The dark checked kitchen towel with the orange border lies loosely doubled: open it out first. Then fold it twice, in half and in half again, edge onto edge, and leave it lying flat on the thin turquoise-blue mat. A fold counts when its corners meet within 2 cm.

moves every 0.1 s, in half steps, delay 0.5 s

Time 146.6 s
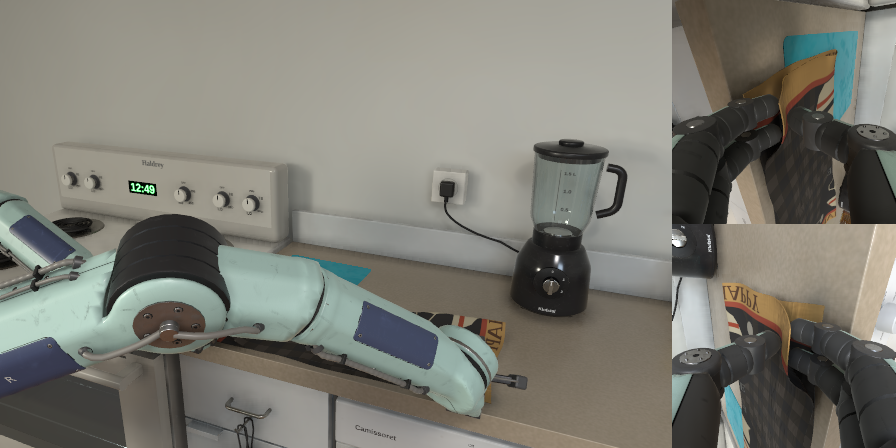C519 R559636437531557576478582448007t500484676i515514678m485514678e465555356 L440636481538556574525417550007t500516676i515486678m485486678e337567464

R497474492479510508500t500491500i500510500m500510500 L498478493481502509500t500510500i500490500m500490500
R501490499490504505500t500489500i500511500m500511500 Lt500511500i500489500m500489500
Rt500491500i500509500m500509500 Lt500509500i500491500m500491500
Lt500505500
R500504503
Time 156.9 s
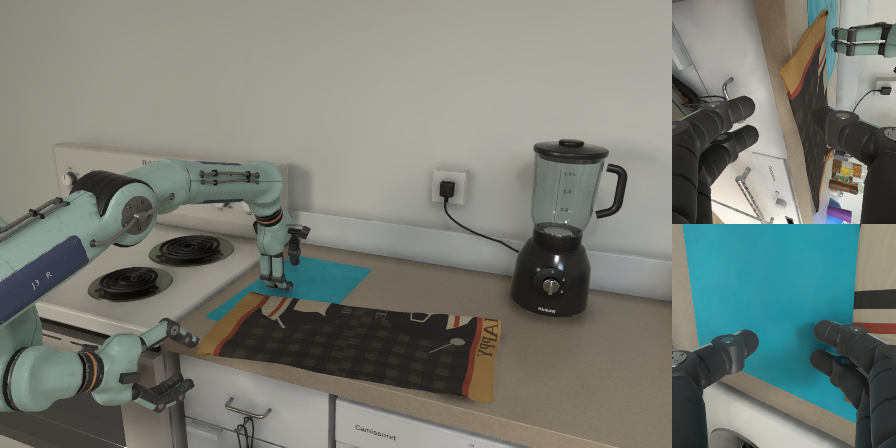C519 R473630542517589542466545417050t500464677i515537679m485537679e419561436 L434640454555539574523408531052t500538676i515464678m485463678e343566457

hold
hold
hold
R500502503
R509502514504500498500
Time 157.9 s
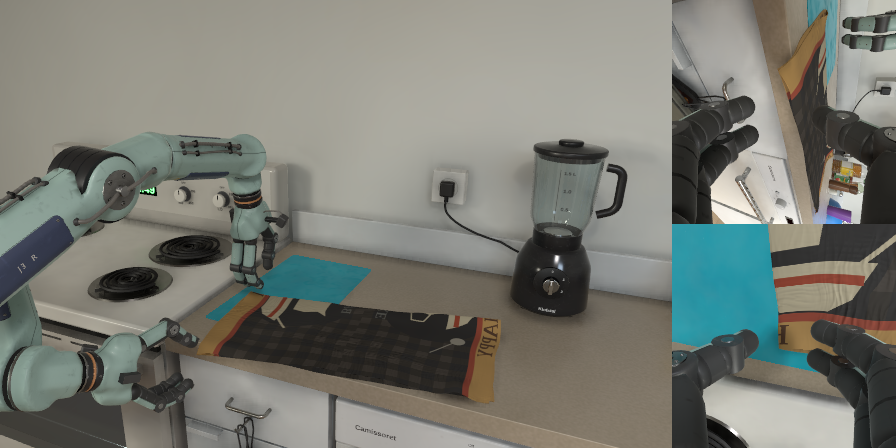C519 R459627527508598521463522410047t500464677i515534679m485534679e415553434 L434640454555539574523408531052t500538676i515464678m485463678e343566457

R558518567526500489500
R542530549518500492500
R527536533513500495500
R518534522
R509532514
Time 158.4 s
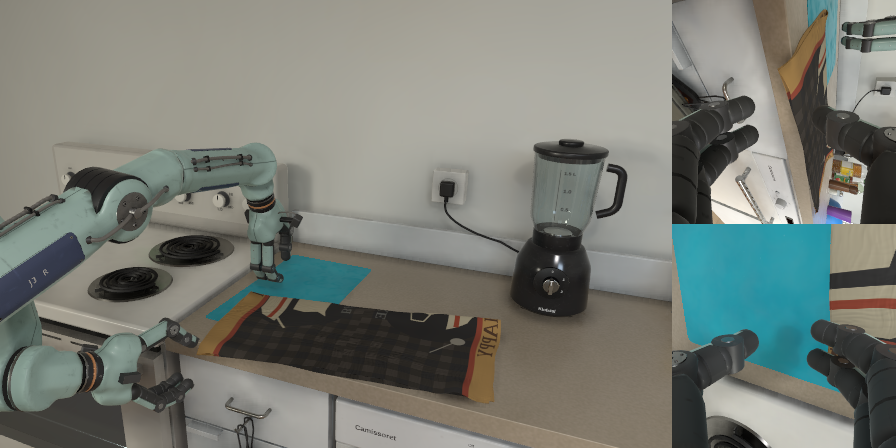C519 R472628542516590540466543416047t500464677i515534679m485534679e420568437 L433640454555539574523408531052t500538676i515464678m485463678e343566457

R506530511
R505522507
hold
Rm500501500
Rm500502500
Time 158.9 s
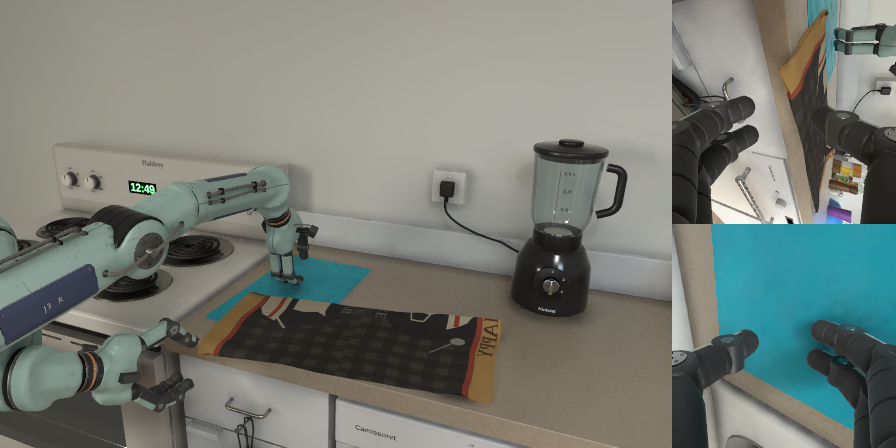C519 R479635550520584550469554422047t500464677i515534679m485534679e422579439 L434640454555539574523408531052t500538676i515464678m485463678e343566457

Ri500503500m500503500
hold
R505518507i500504501m500504501
R502522504i500505501m500505501
R495522493496500502500
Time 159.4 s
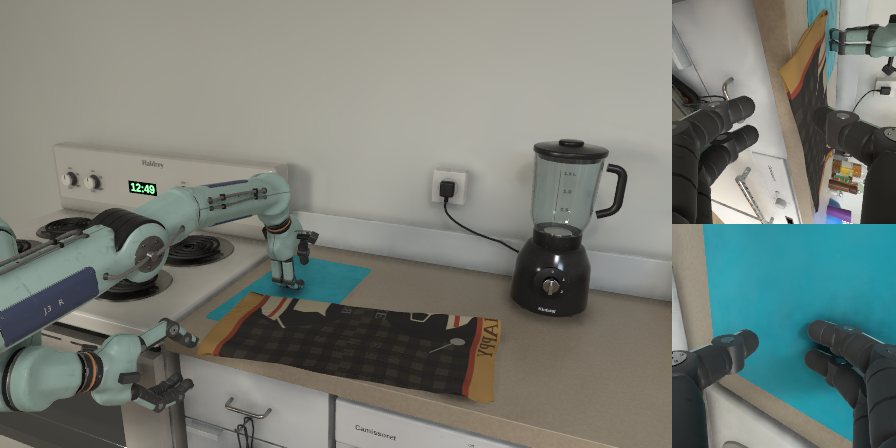C519 R479637550520584551469555422044t500464677i515531678m485531677e422579439 L433640454555539574523408531052t500538676i515464678m485463678e343566457

R488522484494500503500i500507502m500507502
R483520474492500503500i500509503
R480520468492500503500i500511503m500510503
R480520468492500503500i500512503m500511503
R482522473492500503500i500513503m500512503
R488522484i500513503m500513503
R495522493i500514503m500513503
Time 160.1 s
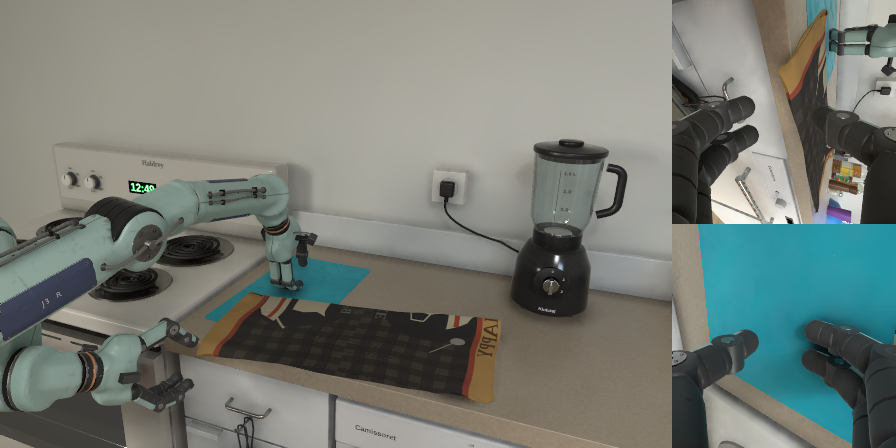C519 R478637547520585549468553421041t500464677i515528676m485528676e422569437 L433640454555539574523408531052t500538676i515464678m485463678e343566457

R500522497497502503500i500514502m500514503 L502504504
Ri500515502m500514502
Ri500515502m500514502
Rm500514502
Ri500515502m500514502
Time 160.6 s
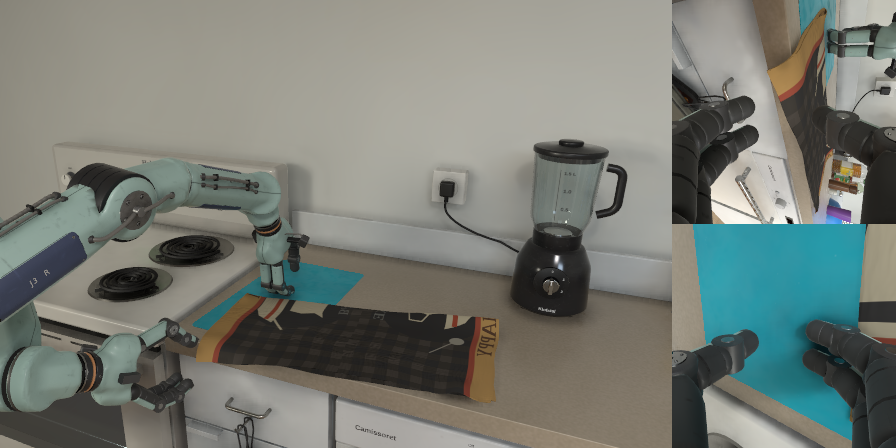C519 R474637541519587546468549419043t500464677i515530678m485530677e421560434 L433640454555539574523408531052t500538676i515464678m485463678e343566457

Rm500514502
Rm500514502
Ri500514502
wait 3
R500510503496500502500i500514502m500514502
R499492501493500502500i500515502
R490476496489500503500i500513502
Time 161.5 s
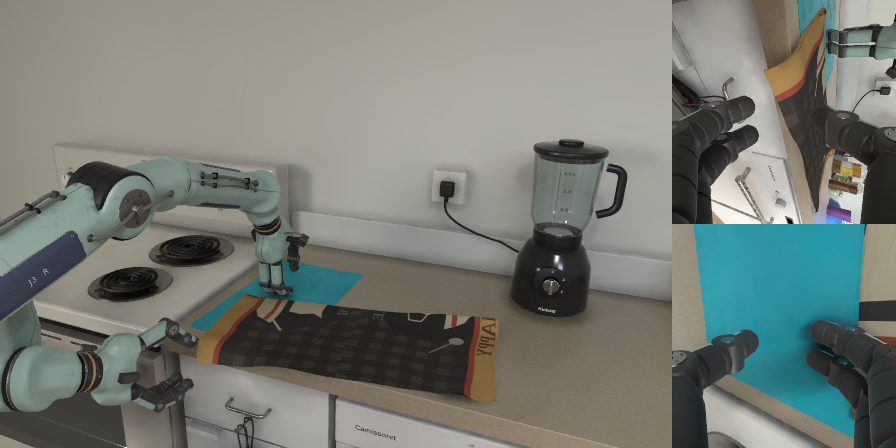C519 R473637541518587545467549419047t500464677i515534678m485534678e421559434 L433640454555539574523408531052t500538676i515464678m485463678e343566457

R480466487485500508500i500507501
R460476469476500511500i500493499m500493499
R447498452469500513500i500488498m500489498
R441514446467500513500i500489498m500489498
R444520449467500513500i500493499m500494499
R460532464471500511500
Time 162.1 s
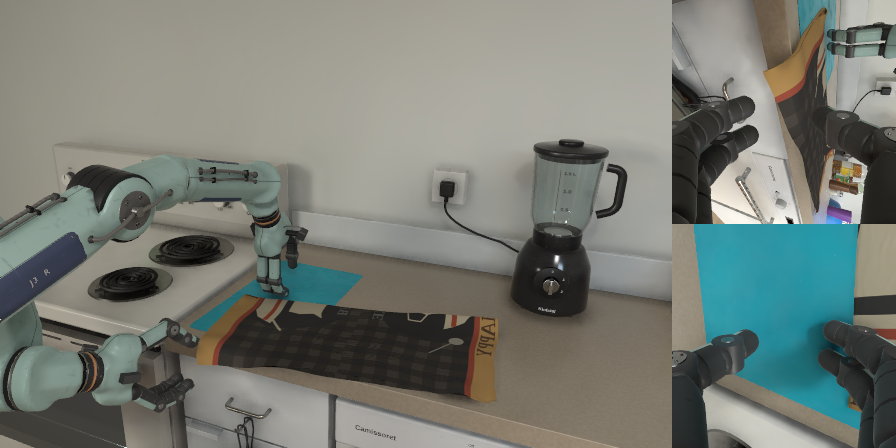C519 R471632539515591539466541416060t500464677i515548680m485547680e419561435 L434640454555539574523408531052t500538676i515464678m485463678e343566457

R476540479478500510500
R490542491483500506500
R496536496487500505500
R499528501
R502524504
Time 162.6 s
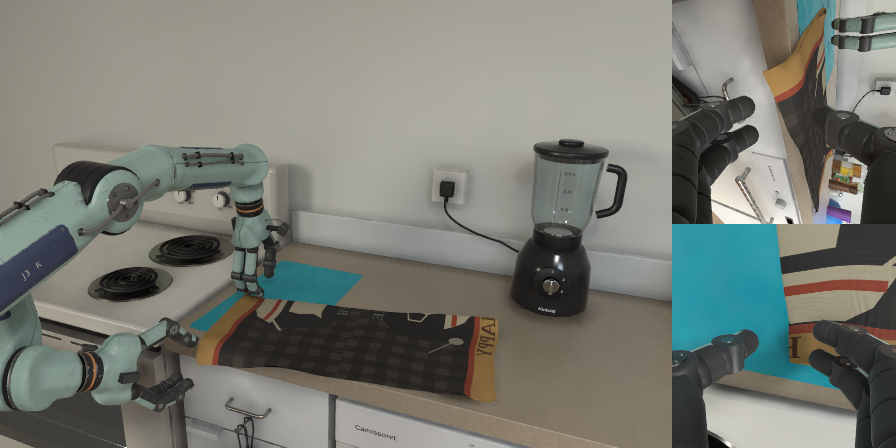C519 R457634526505599514463515408048t500464677i515535678m485535678e415561438 L433640454555539574523408531052t500538676i515464678m485463678e343566457

R503524506i500503501
Rm500503502
Ri500505502m500504502
Ri500506503m500505503
Ri500507503m500506503
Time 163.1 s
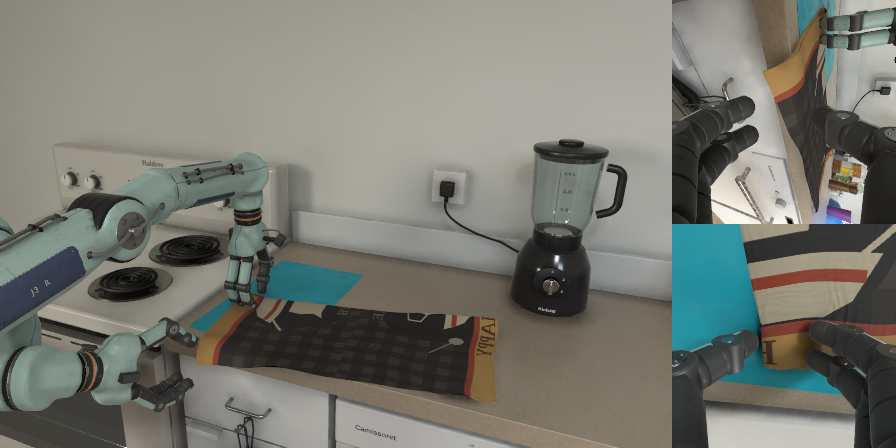C519 R455640523502600505462506408045t500464677i515532677m485532677e415572441 L433640454555539574523408531052t500538676i515464678m485463678e343566457

R505518510m500507503 L506508514500492500500i500499500
R503512508i500508503 L514518532500480500500
R503508508i500509503m500508503 L522528547499470501500t500502500i500498500m500498500
L525532555499466501500
R503510508t500501500i500501500m500500501 L527530557500468500500m500499500e534544469
R503512506499500499500t500506499i500494499m500494499 L527522560500470500500e531546472
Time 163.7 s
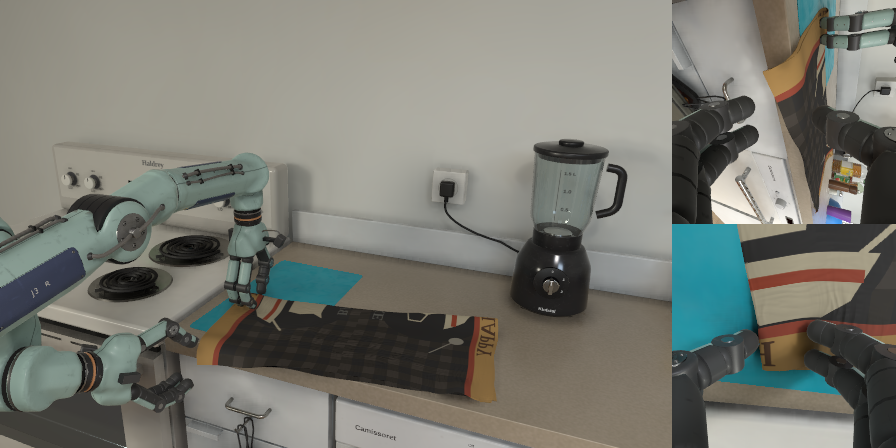C519 R455640523502600505462505408044t500464677i515531677m485531677e415573441 L433640454555539574523408531052t500538676i515464678m485463678e344566456

R502512504497500500500t500501500i500497499m500497499 L524514554500478500500t500499500i500501500
R502512504497500500500t500503500i500496499m500496499 L521504543500490500500
R503510503499500501500t500504500i500495500m500495500 L513498528t500497500i500503500m500503500
R503510503497500500500 L505492513t500495499i500504499m500504499
R503510503497500500500t500504500i500496500m500496500 L500490503t500499500i500501500m500501500
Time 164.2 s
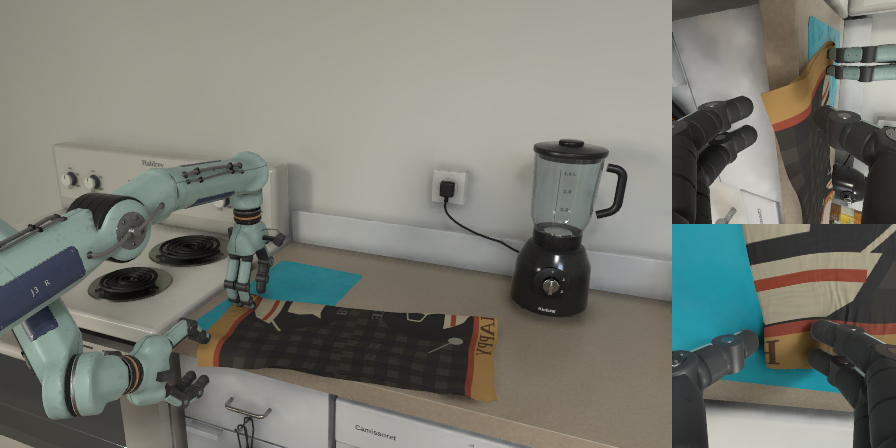C519 R455639523502600505462505408046t500465677i515534679m485534679e415572441 L439647467533539586514408536055t500540676i515462678m485462678e352577449

R502510504t500504500i500497500m500496500 L500492500t500497500i500503500m500503500
R501508501499500501500t500504500i500496500m500496500 L500492500t500496501i500504501m500499501
R501508501t500504501 L500492497
R503508503t500504500i500497501m500497501 L500492494t500495500i500505500
R501508501t500505500i500497501m500497501 L500494494t500498499i500502499m500502499
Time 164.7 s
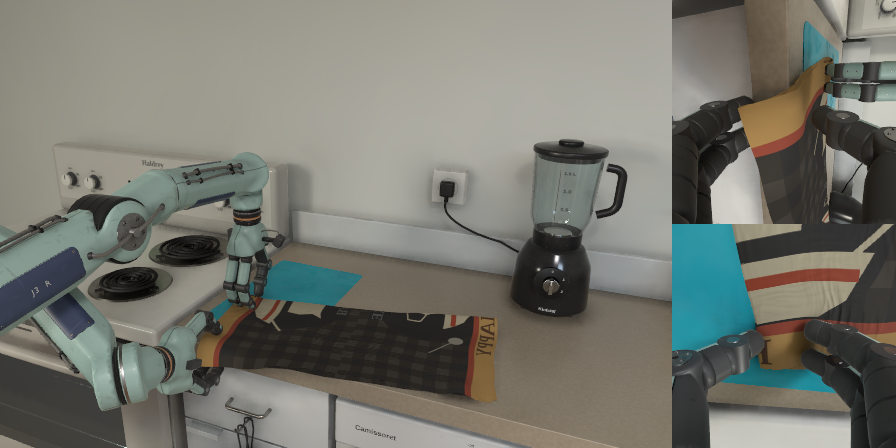C519 R454640521501600502462502407033t500471676i515526678m485527678e415574442 L442646475526539588511408537049t500536676i515465678m485464678e353578448

R501508501t500506500i500496501m500496501 L498496496t500492498i500506498m500508498
R500508500i500495500m500496500 Lt500499500i500502500m500502500
R500510500497500500500t500503500i500495500m500495500 L500502500t500497501i500504501m500503501
R500510500t500500499i500494500m500494500 Lt500497501i500503501m500504501
R501510499i500495500m500495500 L501504501i500505500m500509500
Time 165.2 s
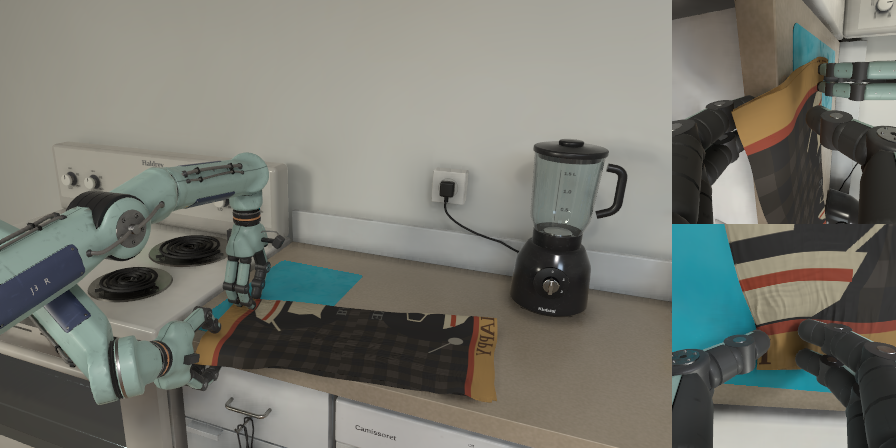C519 R454640520500600501462501407023t500476677i515521678m485522678e415570441 L441643473526539588511408537042t500531677i515470678m485464678e352575448

R500510497i500494500m500494500 L501506501t500495500i500505500m500511500
Ri500494500m500494500 L501508499t500495500i500505500m500512500
Rt500501500i500494500m500494500 L501510499t500495500i500505500m500505500
Ri500493499m500494499 Lt500495500i500505500m500505500
Ri500493499m500493499 L501510501t500495500i500505500m500506500
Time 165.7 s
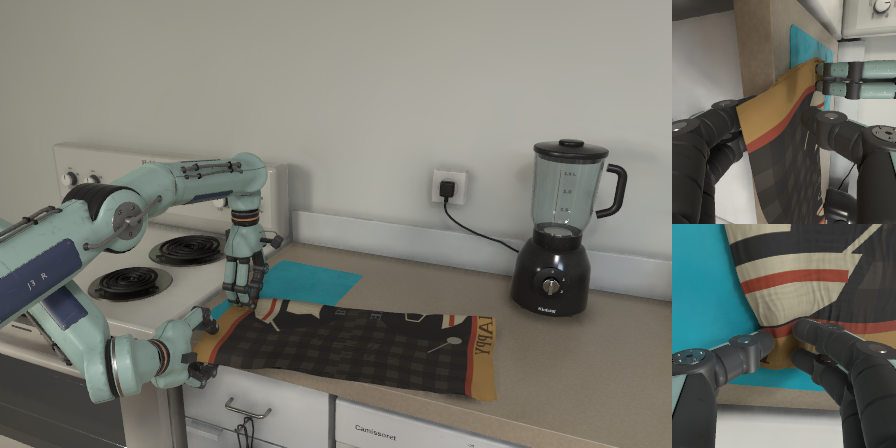C519 R454639519500600501462501407016t500478677i515517678m485517678e414568441 L441642473526539588511408537033t500526677i515474678m485469678e352575448

Rt500501500i500493499m500493499 L501510501t500495500i500505500
Ri500494499m500494499 L500510500t500495500i500505500m500506500
Rt500507498i500495498m500495498 L500508500t500495500i500505500m500506500
Rt500516494i500488494m500489494 Lt500495500i500505500m500506500
Rt500524490i500482491m500483491 Lt500495500i500506500m500506500
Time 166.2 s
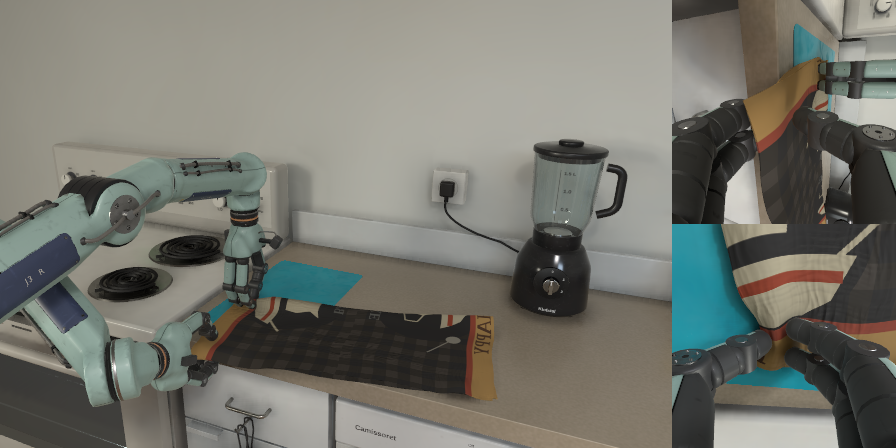C519 R453639518500600500462500407011t500477677i515510679m485510679e414565440 L441643472526539588511408537014t500518677i515482678m485482678e353575447

Rt500523490i500482491m500483492 Lt500499499i500506499m500507499
Ri500482491m500484492 Li500507499m500508499
Li500507499
Lt500493497i500504498m500506497
L502504504t500483493i500510495m500512494
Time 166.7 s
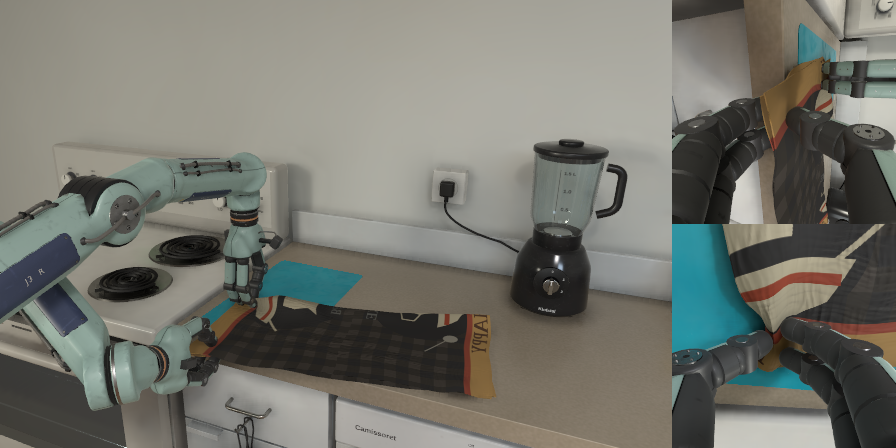C519 R453640518500600500462500407002t500481676i515505678m485505677e414565440 L441644471526539588511408537002t500513678i515488679m485489679e353576447

Lt500474488i500516491m500519490
Lt500472486i500519490m500521489
Li500518491
hold
hold
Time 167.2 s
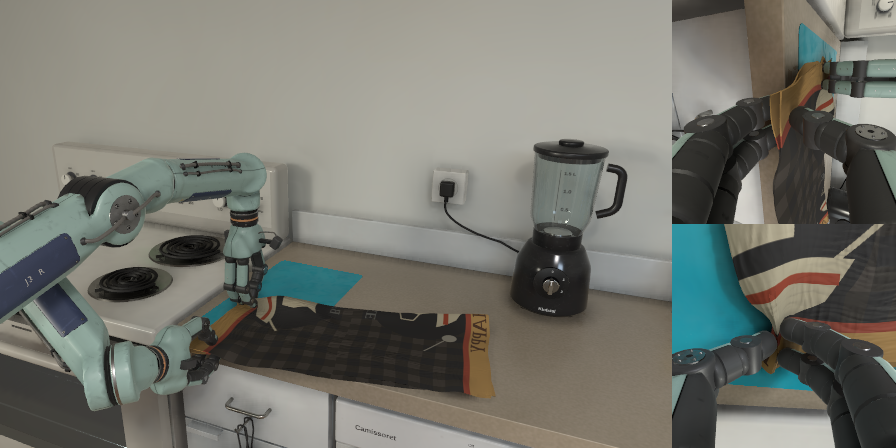C519 R453640518500600500462500407000t500482675i515505678m485504677e414565440 L441644471527539588511408537001t500516678i515493679m485493679e353576447

R502502504 L500500503
R500494503500498500500 L500492503500500503500e499496501
R499480501503496500500 L500478506502504510500
R496468504506494497500m500483492 L498464509505508518500
R493456507508486497500 L495452514508512526500
R491450513510478495500 L492450520510516533500
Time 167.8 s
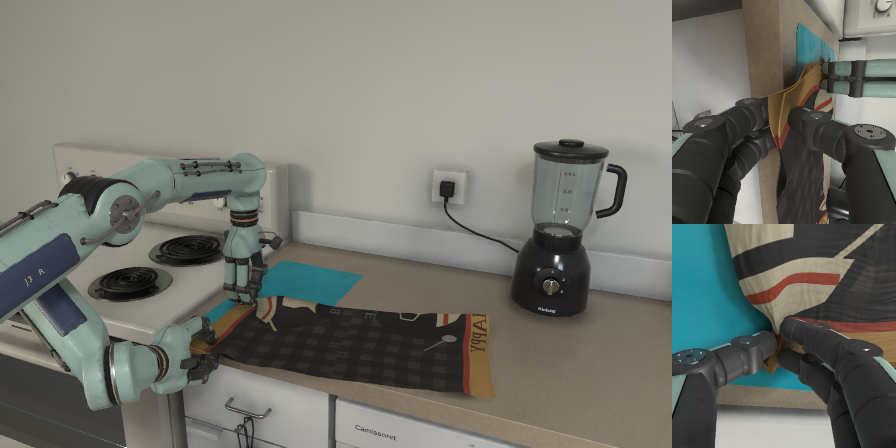C519 R453640518500600500462500407000t500482675i515505678m485504677e414565440 L441644471527538588512408537000t500515677i515493678m485493679e353576447

R492452517511476494500i500482491e496438472 L493454523510518536500
R492458517510478492500 L491460522509516532500
R496474510507484495500 L494474513505510521500
R499490507
hold
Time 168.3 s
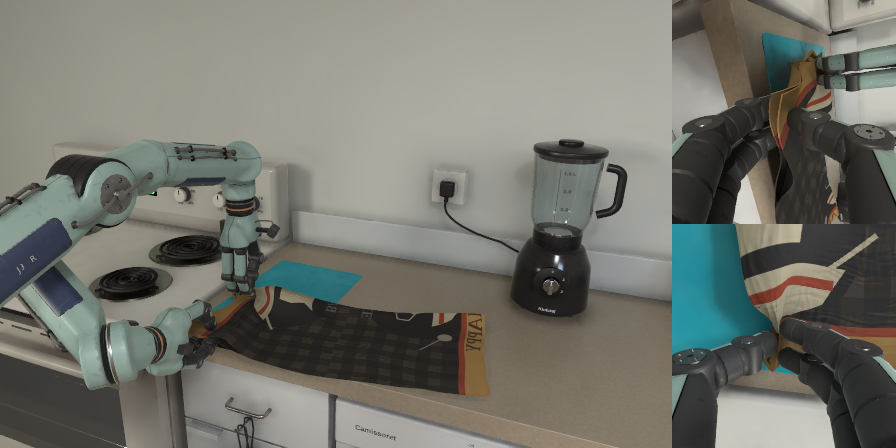C519 R452630519502600506472506404000t500483675i515505678m485505678e412554436 L440633474527539588532410530000t500514677i515493678m485493679e349569449

hold
R502504504
L501502501
hold
hold
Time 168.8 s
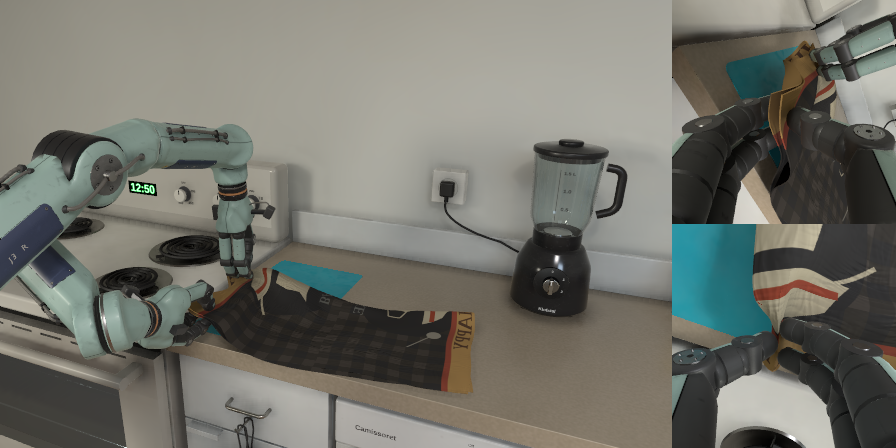C519 R450624521504599511483512402000t500483675i515505678m485505678e412548433 L438627477528539588548415523000t500514677i515493678m485493679e346564452

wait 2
R494490524506492497500 L491490524503506508500e483492519
R485474546512482492500 L483474549505510518500e465482536
R476462565518474486500 L472462569505514524500
R474458573519470485500 L471454574506516527500
R475456575520470483500 L468454577507518528500
R471458576522470482500 L467454578507516528500
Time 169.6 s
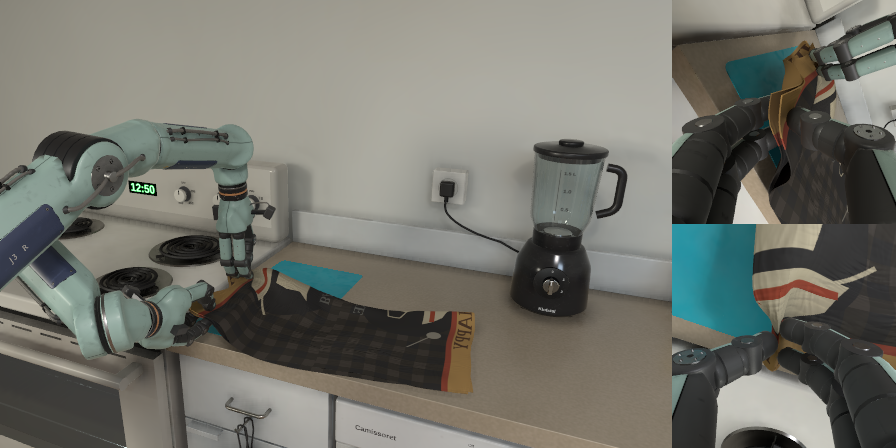C519 R450623522505599513485513402000t500483675i515505678m485505678e412548433 L438626478528539588550416521000t500513677i515493678m485493679e345564453

R464456575522468482500i500481490 L458458576507516525500e431468543
R461458573520468483500 L451458572507516525500e424468542
R454464572519470482500 L444462568505516524500e421464536
R448466569519470482500 L438466563505514521500e419460529
R441466565517470481500 L433468556504512520500e416460527
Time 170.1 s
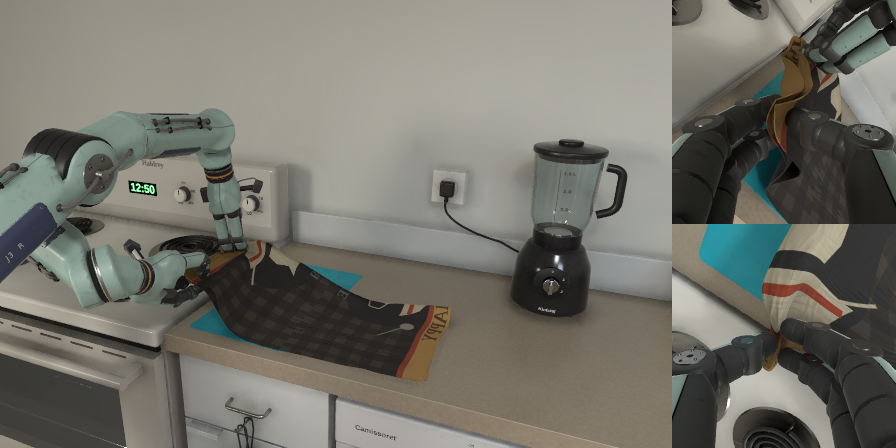C519 R443612540512594531513530405000t500483675i515506678m485504677e406547435 L430614497530540586570429508000t500512677i515493678m485494679e330556465

R438470563517472481500 L429470554504512520500e415462523
R437474564517472481500 L429472554502512518500e413462518
R439474561516472482500 L429474552502512518500e414464511
R446476556515476484500 L438476544502510515500e424466507
R457482547513480485500 L449482535502508513500e436472502
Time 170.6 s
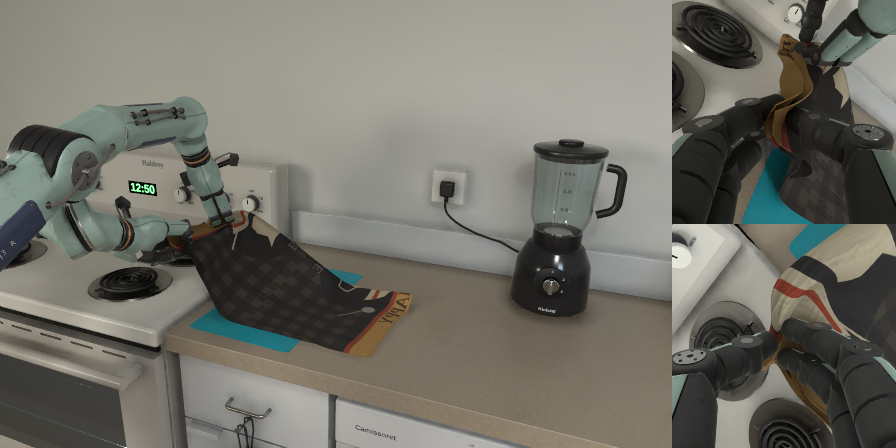C519 R430601556515586549542539418000t500483675i515507679m485504677e399546437 L415604515532541585583445495000t500512677i515493678m485494679e310548475

R478490534509488490500 L470490518500506508500e460480499
R498500517
R510504509503498497500
hold
hold
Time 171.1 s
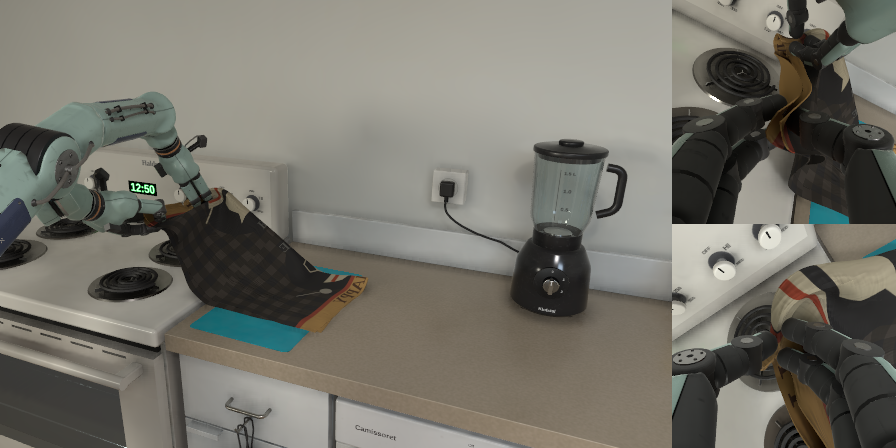C519 R413593569515577562564540434001t500482675i515507679m485504677e391546440 L398596530534542584589458486000t500513677i515494677m485494678e291542478

L500504492
hold
hold
hold
hold
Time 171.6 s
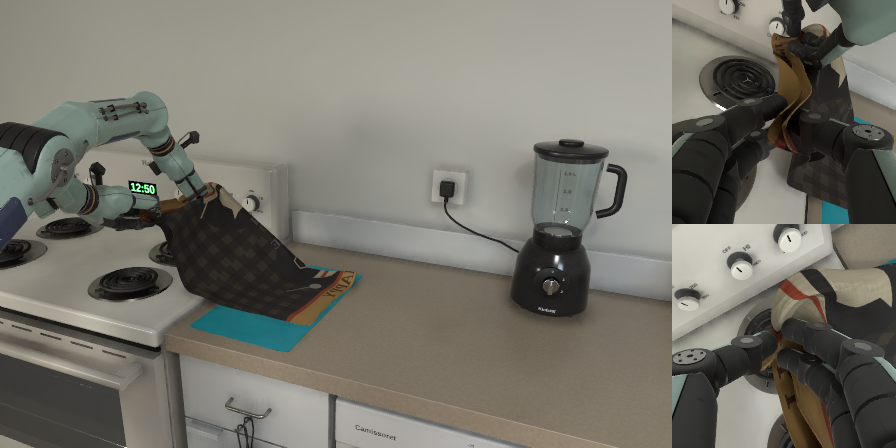C519 R412593571516576563566540436001t500482675i515507679m485504677e390546440 L397595531534543584590459484000t500513677i515494677m485494678e289541479

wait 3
R529498491492490490500 L525494496502508510500
R551490473485482481500 L551482498507516519500
R571484467484472472500 L573476491510524528500
R579484469489466468500 L583476486513526533500e550504486
R584484473488462465500i500482491 L588480480514528535500e557510484
R585490475488460465500 L591486474517530535500e560510481
R584498476488460465500 L589494470517532535500e558510480
R584502476487462467500 L586504470516532536500e558514480
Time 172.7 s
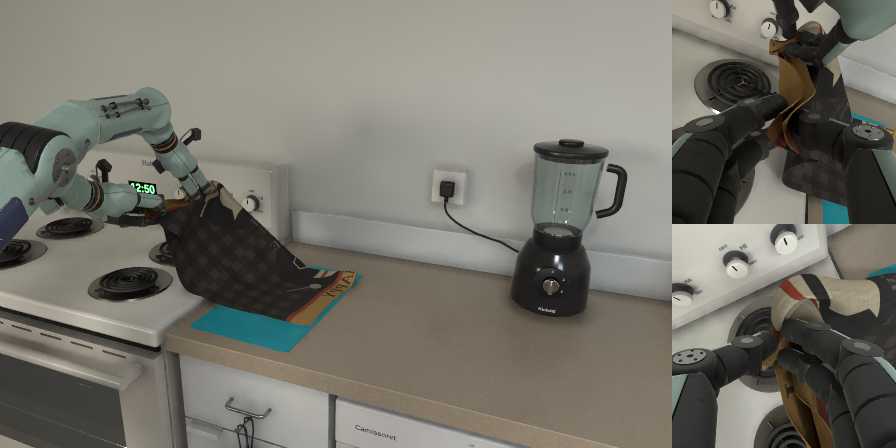C519 R418591567517578560574530440000t500483675i515505678m485505678e394545438 L403593531536543583592468477000t500512677i515494677m485494678e294541477

R584512473486462468500 L585512469516532536500e556518480
R585520475484460467500 L585520469516534533500e556522480
R585526475484460467500 L582526466516534533500e553524480
R582530478483460468500 L579534466517534535500
R581534479484460470500 L575540468517534535500
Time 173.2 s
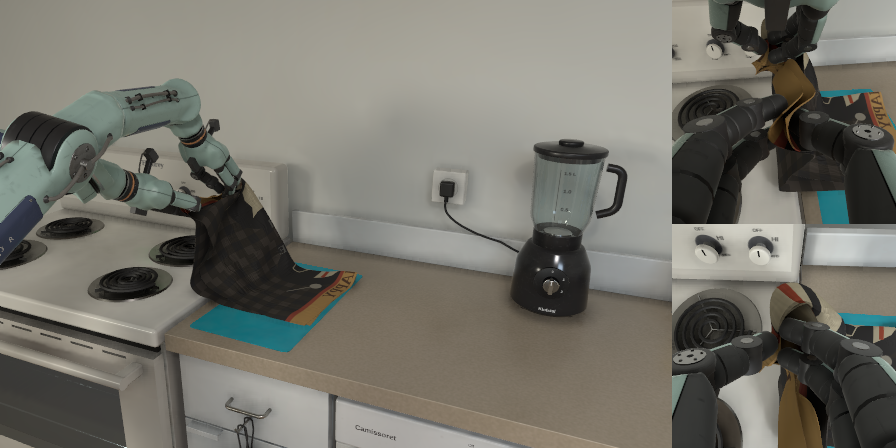C519 R439587559521578559595498468000t500483675i515504678m485504678e404542433 L426588525543544579587503451000t500512677i515494677m485494678e310546473

R580544481484458470500 L573548467516534533500
R576550482484458470500 L571554467516536533500
R573556485483458468500t500521491 L568560467516536533500
R570562488484458470500 L562566467517536532500
R569566490484456470500 L558570466517536532500
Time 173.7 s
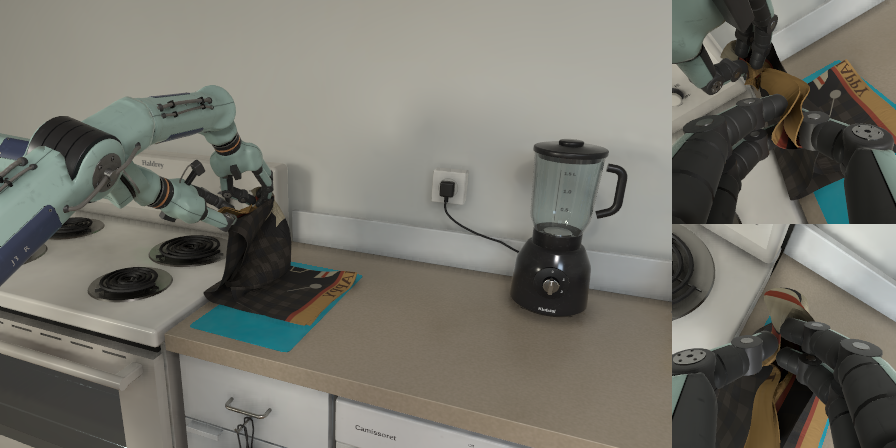C519 R459592551523580555595469505000t500483675i515505678m485503677e415545430 L447593518550547572564536432000t500512677i515494677m485494678e325554468

R566570490486456468500t500522490i500479489 L552574466517536532500e535544483
R561570493487456469500 L545574468518536530500e532544486
R546572493486460474500t500518492i500488494m500492496 L534566480517532526500
R537562495489468479500 L529556491514524521500
R520536499492482488500 L517534496509514511500
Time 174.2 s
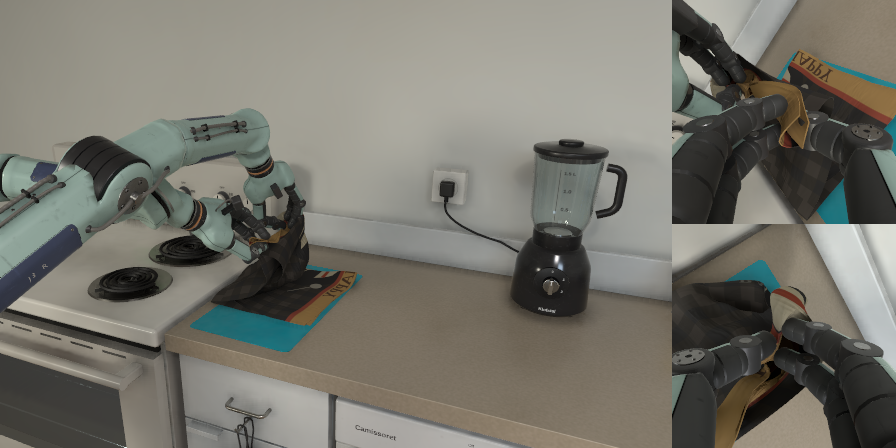C519 R475604546525581553578451539000t500481675i515507679m485501677e423551429 L462605512555551566531560426000t500511676i515494677m485494679e336562463

R509514502i500491494m500493496 L506516500504506504500
Rt500518491i500492494
Rm500493496
Rt500517492i500492495m500493496
R502502504501504501500t500513493i500494496m500495497
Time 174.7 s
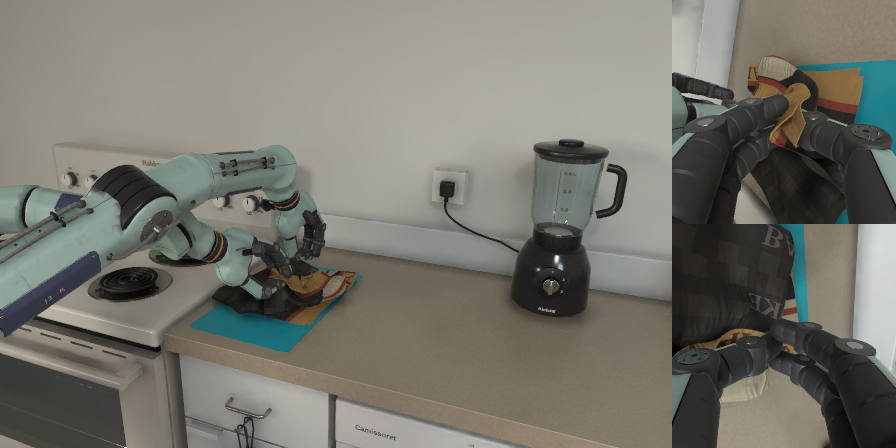C519 R489622542526581552544442569000t500487674i515497675m485496673e431562428 L473623506559556557493575434000t500511676i515495677m485494678e345575458

R497498503502518507500t500507496i500500499m500502500
R496494502505534513500t500500501i500510502m500511503
R494492500509544517500t500492503i500518504m500520505
R494490500511550518500t500494502i500513503m500516504
R493490499512554519500t500492502i500511502m500512503
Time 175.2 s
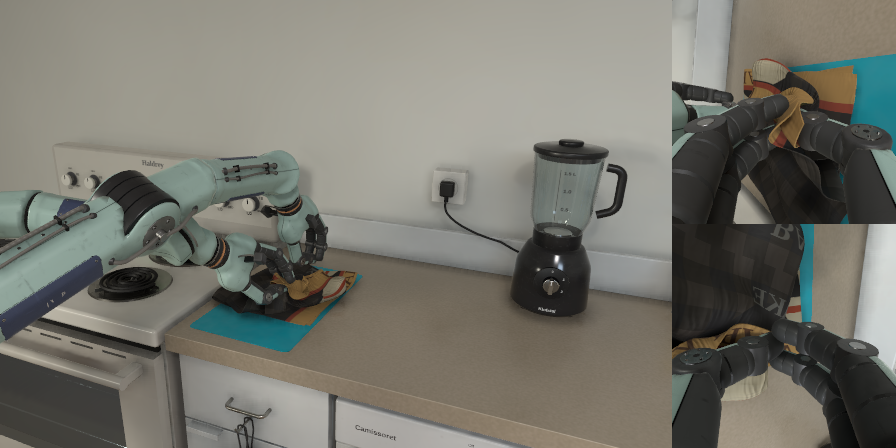C519 R489622542526582552543442569000t500489674i515498675m485497673e431562429 L473624506560556557491576435000t500511676i515496677m485494678e344575458

R493492502514554518500t500497501i500504501m500504501
R493494502514554518500t500495500i500506500m500505500
R494498500514554518500t500498500i500503500m500503500
R493500502515554516500t500495500i500505500m500505500
R496500502515554513500t500499500i500502500m500502500
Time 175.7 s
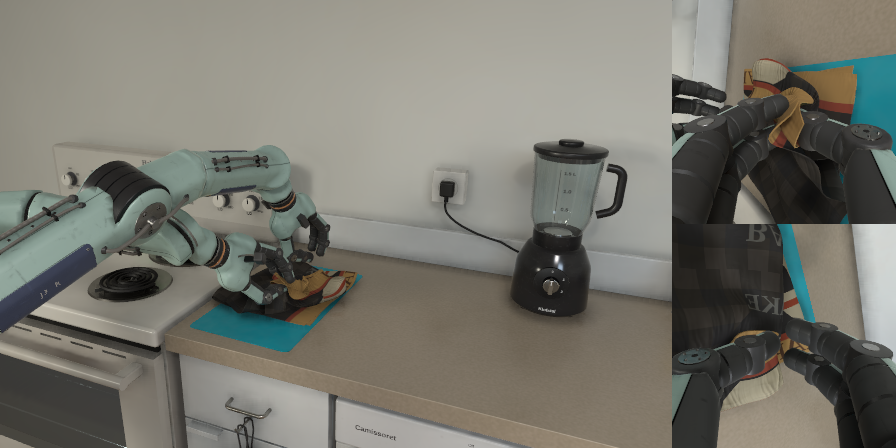C519 R488620541533582547571445545009t500483676i515514678m485515678e425558431 L473623506560556557491576435000t500511676i515496677m485494678e344575458

R496500502516554512500t500496500i500504500m500504500
R494502503518552513500t500499500i500502500m500502500
R494504503518546510500t500495500i500505500m500505500
R497502503513536506500t500493500i500507500m500507500
R499504504507520504500t500490500i500510500m500510500
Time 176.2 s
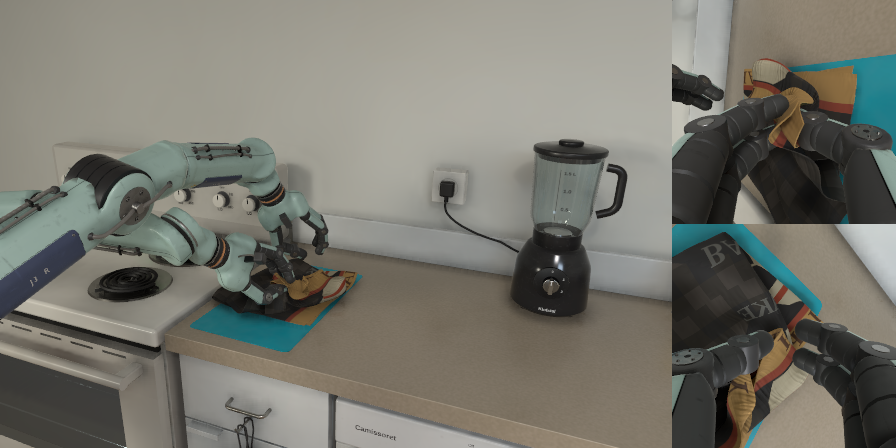C519 R486618540542582540590455498021t500477677i515521678m485521678e418557434 L473623506560556557491576435000t500511676i515496677m485494678e344575458

hold
R503504503
hold
R502502504
L500504503504498493500
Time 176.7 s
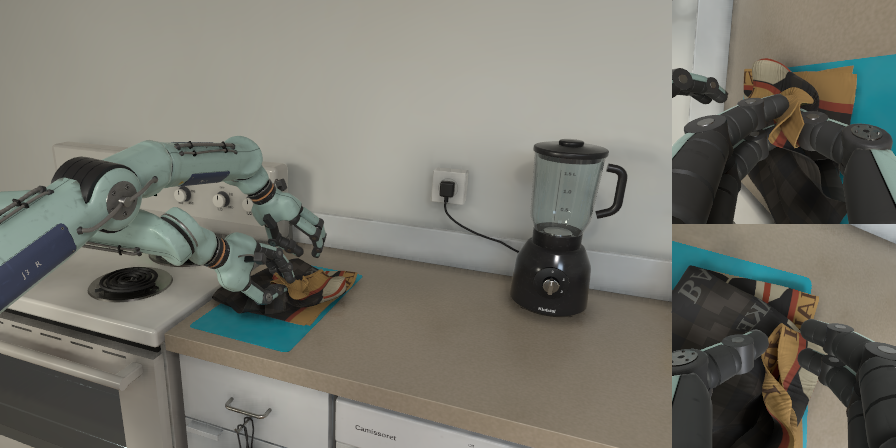C519 R485617540549581533584467457034t500471677i515527678m485528678e414558438 L473623506560556557491576435000t500511676i515496677m485494678e344575458

L500508500509494484500
R502510504494498492500 L499510499513492477500
R500520506486494479500 L498510496512494475500
R499532507482492470500t500499500i500501500m500501500 L499508499509496481500
R499538507478490464500
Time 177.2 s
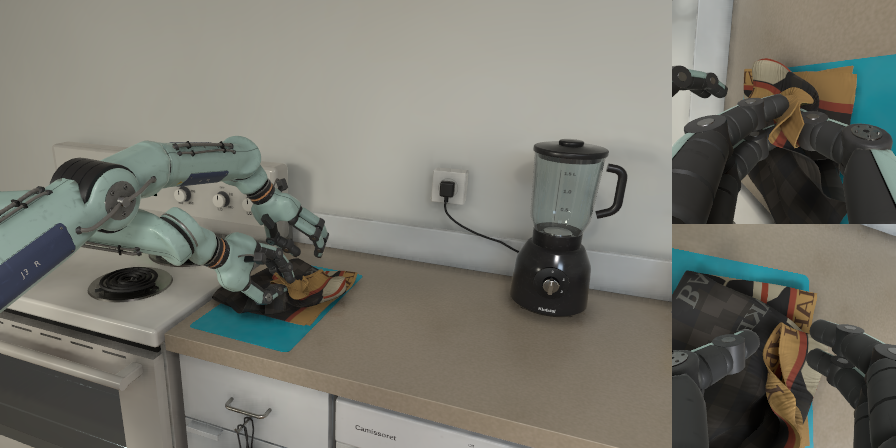C519 R485618540549581533584467456046t500465677i515533678m485534678e414558437 L473623506560556558492576435000t500511676i515496677m485494678e344574459

R503546503482492470500
R504548504488496481500
R504544504494498492500
R506538503t500501500i500498500m500499500
R508526500t500503499i500497499m500497499
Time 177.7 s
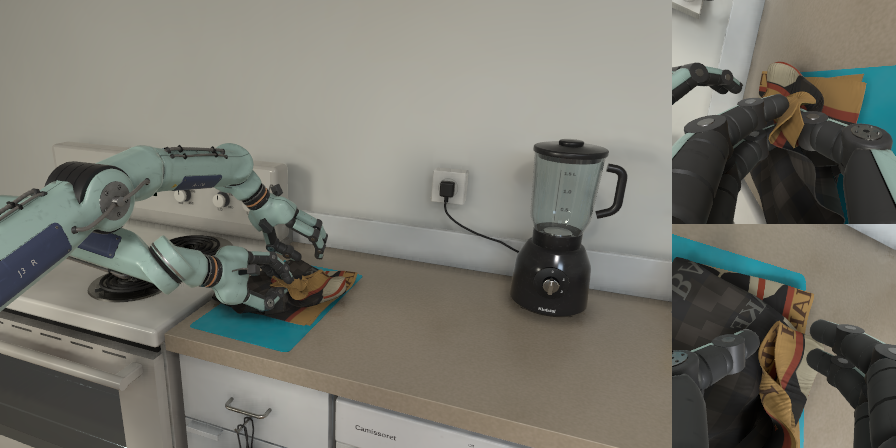C519 R485622540560575528579451464047t500465677i515534678m485534678e407561441 L473624505565539565509581443000t500511676i515496677m485494678e342575461

R508522500t500501500i500499500m500499500
R511516499t500503500i500496500m500496500
R515512498t500504499i500496499m500497499
R517508499t500501500i500499500m500499500
R514508499t500502500i500498500m500498500
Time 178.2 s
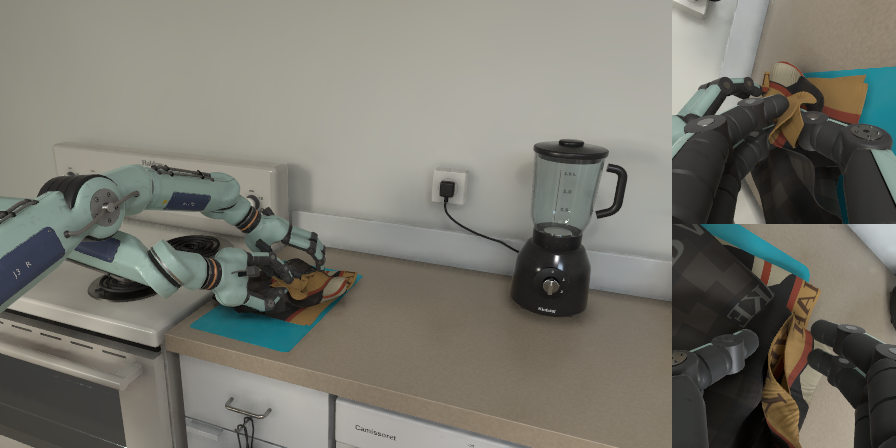C519 R486631539568570524574439471047t500465677i515533678m485534678e405566444 L473624505565539565509581443000t500511676i515496677m485494678e342575461

R514508499t500504501i500496501m500496501
R514508499i500495500m500495500
R511508499t500505500i500495500m500495500
R508508500t500505500i500494500m500495500
R507506501t500505500i500495500m500495500
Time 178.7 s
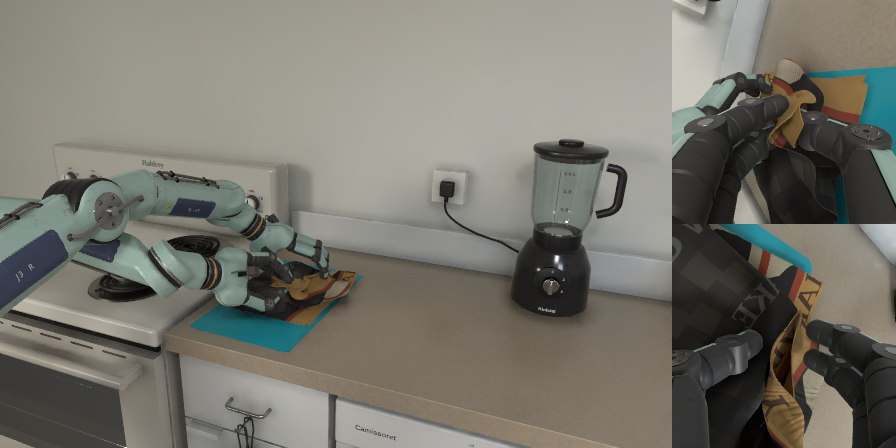C519 R489634538568570524574439471039t500468676i515529678m485530677e406567444 L473624505565539565509581443000t500511676i515496677m485494678e342575461

R506502503t500505500i500495500m500495500
R504502504t500505500i500494500m500495500
R506500503t500505500i500495500m500495500
R506500503t500505500i500494500m500495500
R506500503t500505500i500495500m500495500
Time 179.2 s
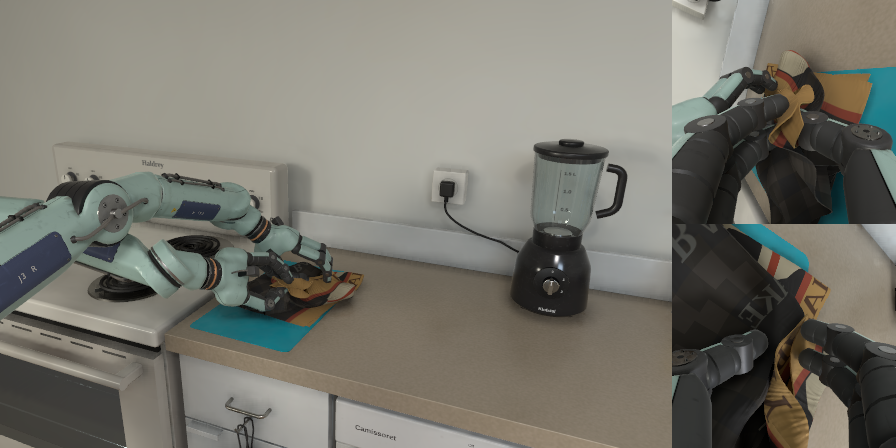C519 R491635537567570524574439471028t500474677i515524678m485525678e408567443 L473624505565539565509581443000t500511676i515496677m485494678e342575461

R503500503t500505500i500494500m500495500
R503500503t500505500i500494500m500495500
R503500503t500506500i500494500m500495500
R502500504t500506500i500494500m500495500
Rt500506500i500494500m500494500
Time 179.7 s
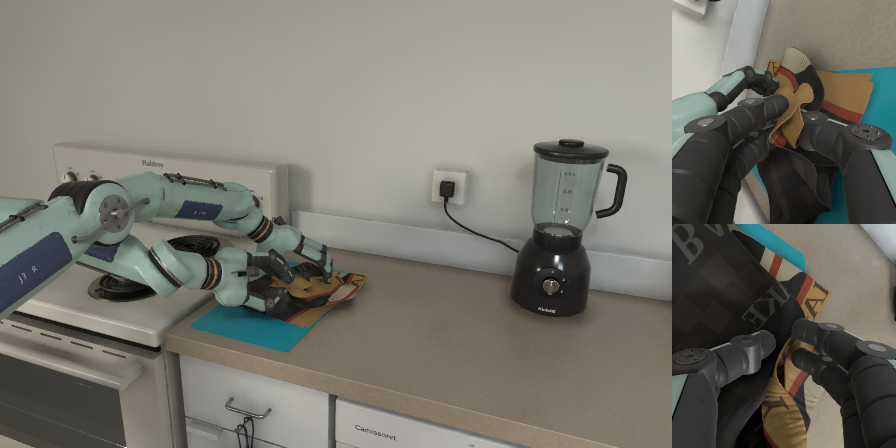C519 R493635537567570524574439471013t500481677i515516678m485518678e408567443 L473624505565539565509581443000t500511676i515496677m485494678e342575461

R502502504t500506500i500495500m500494500
Rt500505499m500494499
Rt500508496i500493497m500494497
Rt500517491i500486493m500486493
Rt500524486i500481489m500480490
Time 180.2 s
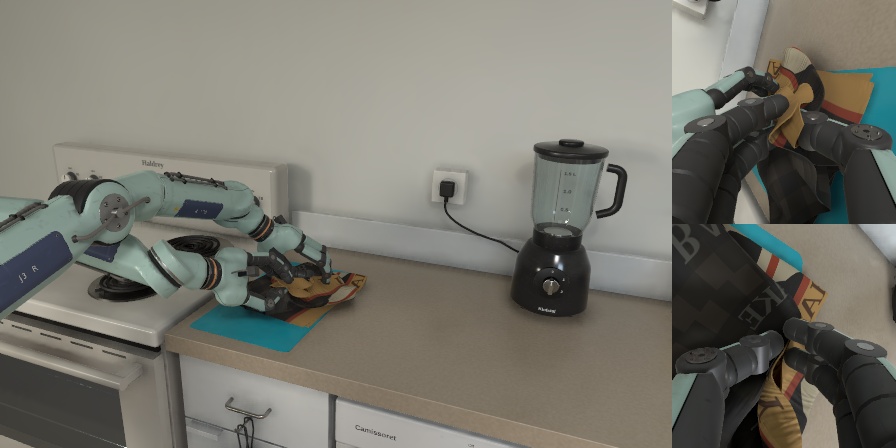C519 R493634536567570524574439471000t500490677i515507679m485510678e408567443 L473624505565539565509581443000t500511676i515496677m485494678e342575461

Rt500525486i500481490m500479490
hold
R500504506
hold
hold
hold
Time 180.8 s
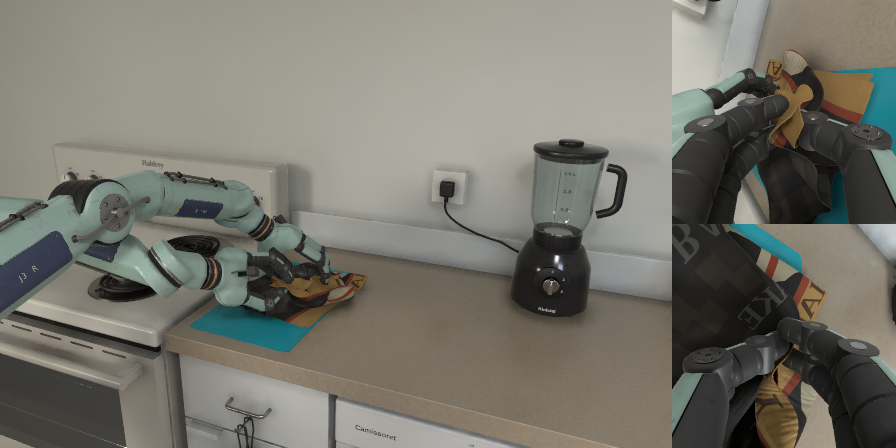C519 R493634536567570524574439471000t500494676i515502678m485507678e409567443 L473624505565539565509581443000t500511676i515496677m485494678e342575461

R504502501501500501500
R507500498505500507500t500519490i500486493m500484493
R511498497508500512500t500506496i500497497m500494497
R513500498511500518500t500499500i500503500m500499500
R513504498514498523500t500494500i500507500m500504500
R514502499516498528500t500496501i500504501m500502500
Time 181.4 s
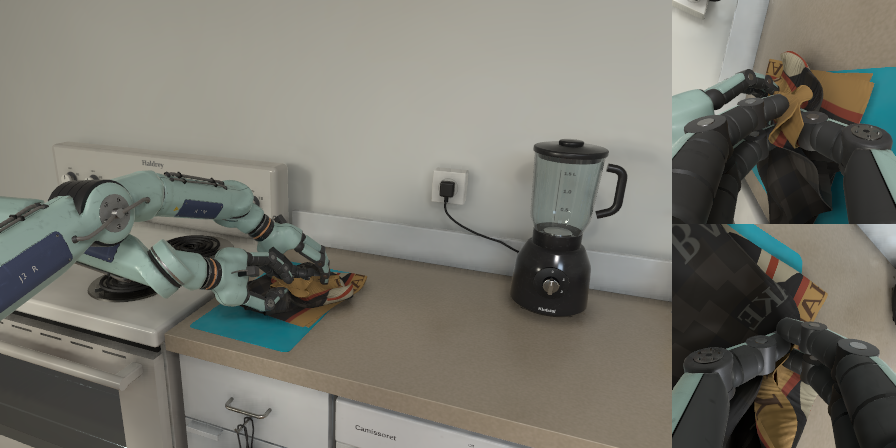C519 R493634537567570524574439471000t500494676i515502678m485507678e409567443 L473624505565539565509581443000t500511676i515496677m485494678e342575461

R514502496517498529500t500493501i500506501m500505500
R514504496517498529500t500496501i500503501m500502500
R513506498517498529500t500494500i500505500m500505500
R511508497517498529500t500498500i500502500m500501500
R513508495517498529500t500495500i500504500m500504500
